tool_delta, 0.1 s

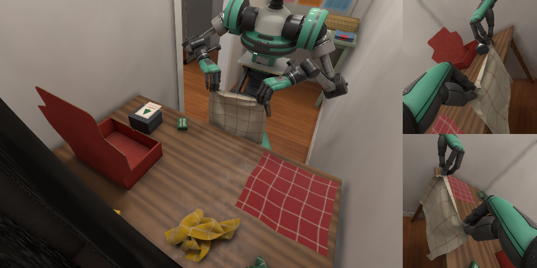R 85 506 823, 16 94 -30, 45 -34 -82, 0, tips 14 40 124, 22 52 126, 4 52 126, -13 47 122, -28 49 109. L 279 505 741, -34 94 -5, 93 34 12, 0, tips 14 -39 125, 22 -51 126, 4 -50 126, -12 -47 122, -28 -49 109. Base. Camera 694, 3 70 71, 100 -4 0

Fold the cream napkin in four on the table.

R501489529508500502500t502511496i499492497m500497498r500501500l500500500 L501512528492500500501t502486496i499509497m500504498r500500500
